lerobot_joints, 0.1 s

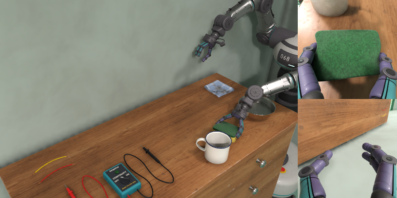R joints 150 -3 -5 81 15 -25 -11, 498 -187 984, 71 1 -71, 71 -1 71, 42, tips 0 -27 96, 8 26 97, -8 26 97. L joints 94 -4 47 33 80 33 -23, 593 70 803, 80 4 -60, 7 -100 4, 83, tips 0 50 95, 8 -44 97, -8 -44 96. Torso joints 182. Camera 1398 606 1559, -51 -65 -56, -79 62 0
{"right_j1.pos": 150.2, "right_j2.pos": -3.4, "right_j3.pos": -5.1, "right_j4.pos": 80.9, "right_j5.pos": 14.6, "right_j6.pos": -25.0, "right_j7.pos": -10.9, "right_grip.pos": 50, "right_thumb_x.pos": 0.0, "right_thumb_y.pos": -27.1, "right_thumb_z.pos": 95.9, "right_index_x.pos": 7.6, "right_index_y.pos": 26.1, "right_index_z.pos": 96.7, "right_middle_x.pos": -7.6, "right_middle_y.pos": 26.1, "right_middle_z.pos": 96.8, "left_j1.pos": 93.7, "left_j2.pos": -3.9, "left_j3.pos": 47.0, "left_j4.pos": 33.1, "left_j5.pos": 80.1, "left_j6.pos": 33.1, "left_j7.pos": -22.5, "left_grip.pos": 99, "left_thumb_x.pos": 0.0, "left_thumb_y.pos": 49.9, "left_thumb_z.pos": 95.2, "left_index_x.pos": 7.6, "left_index_y.pos": -43.8, "left_index_z.pos": 96.9, "left_middle_x.pos": -7.6, "left_middle_y.pos": -44.4, "left_middle_z.pos": 96.4, "t1.pos": 182.0}

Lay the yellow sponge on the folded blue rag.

{"right_j1.pos": 150.1, "right_j2.pos": -3.3, "right_j3.pos": -5.1, "right_j4.pos": 80.8, "right_j5.pos": 14.6, "right_j6.pos": -25.0, "right_j7.pos": -10.9, "right_grip.pos": 51, "right_thumb_x.pos": 0.0, "right_thumb_y.pos": -27.1, "right_thumb_z.pos": 96.2, "right_index_x.pos": 7.6, "right_index_y.pos": 26.4, "right_index_z.pos": 96.7, "right_middle_x.pos": -7.6, "right_middle_y.pos": 26.4, "right_middle_z.pos": 96.8, "left_j1.pos": 93.5, "left_j2.pos": -4.1, "left_j3.pos": 47.1, "left_j4.pos": 32.7, "left_j5.pos": 80.3, "left_j6.pos": 33.1, "left_j7.pos": -22.9, "left_grip.pos": 72, "left_thumb_x.pos": 0.0, "left_thumb_y.pos": 38.3, "left_thumb_z.pos": 99.9, "left_index_x.pos": 7.6, "left_index_y.pos": -32.7, "left_index_z.pos": 98.0, "left_middle_x.pos": -7.6, "left_middle_y.pos": -32.6, "left_middle_z.pos": 97.7, "t1.pos": 181.9}
